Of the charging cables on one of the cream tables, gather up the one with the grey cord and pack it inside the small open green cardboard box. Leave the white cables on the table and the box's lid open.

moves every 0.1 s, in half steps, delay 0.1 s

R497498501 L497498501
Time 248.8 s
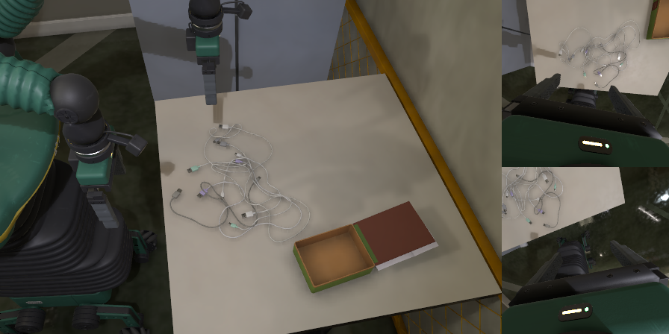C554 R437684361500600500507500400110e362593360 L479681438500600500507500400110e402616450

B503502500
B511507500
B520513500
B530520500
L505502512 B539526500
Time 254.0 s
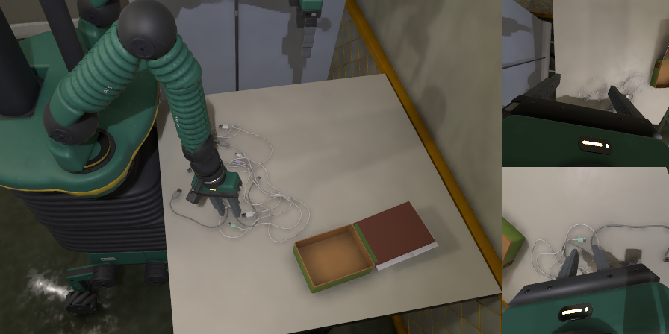C554 R491755394527596493406528522033e460613395 L535681479500600500506500400110e458616491

hold
R499498502501500498500
hold
hold
R500504500
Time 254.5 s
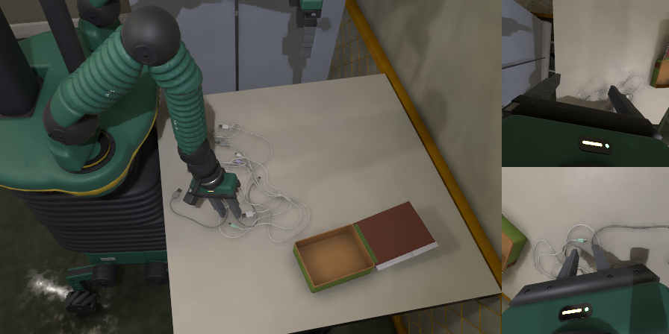C554 R491756393529596493407529522033e461613394 L535681479500600500506500400110e458616491

R500512500
R499512502
R497508501
hold
R497498501499496502500
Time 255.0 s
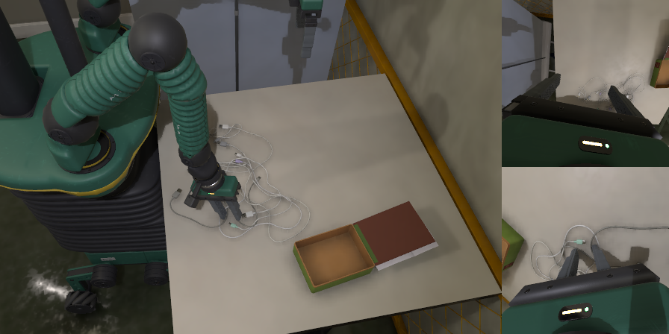C554 R491759393529596493407529522033e463616393 L535681479500600500506500400110e458616491

R496498507501484503500
R496500511501470503500
R496500511500464507500
R496498511501462510500
R496498511500462512500
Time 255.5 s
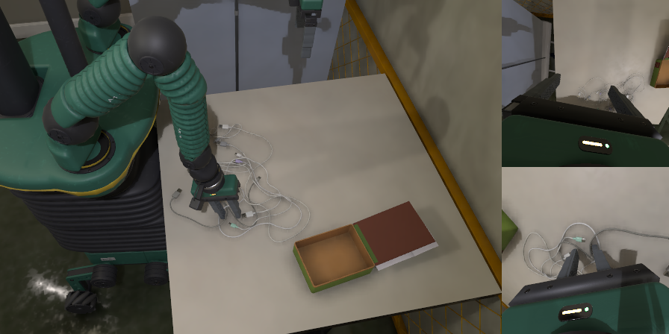C554 R491759395525597499403525501033e463615391 L535681479500600500506500400110e458616491

R494500510499464513500
R494502510498472520500
R496504507495484525500
R497504505495492525500
R498502503494498522500
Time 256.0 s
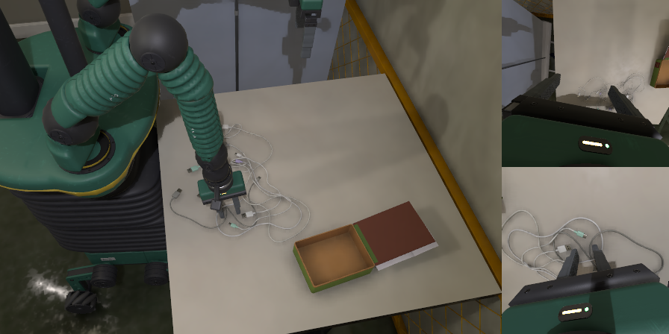C554 R490760397508600502403508476033e465617397 L535681479500600500506500400110e458616491

hold
R500496500498500503467
R498496499
hold
hold
